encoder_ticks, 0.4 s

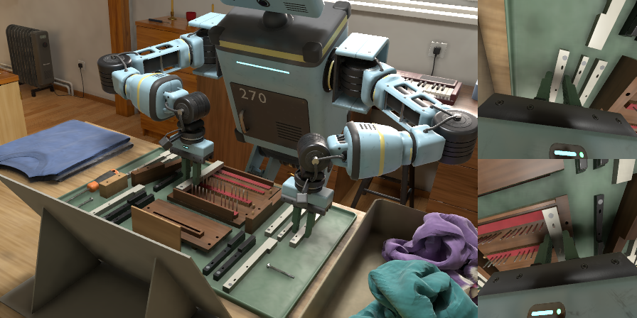R joints 107 24 -93 111 81 -88 87, 416 -58 53, -1 -1 -100, 0 -100 1, 21. L joints 102 61 -91 121 77 -82 61, 414 276 26, 0 0 -100, 0 -100 0, 22. Torso joints 416. Base. Camera 1267 585 649, -77 -45 -44, -53 85 5
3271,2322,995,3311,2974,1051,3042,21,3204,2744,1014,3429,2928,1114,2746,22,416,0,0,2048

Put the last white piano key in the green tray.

3303,2358,1030,3346,3019,1020,3038,0,3293,2755,1056,3456,3029,1033,2752,22,416,0,0,2048
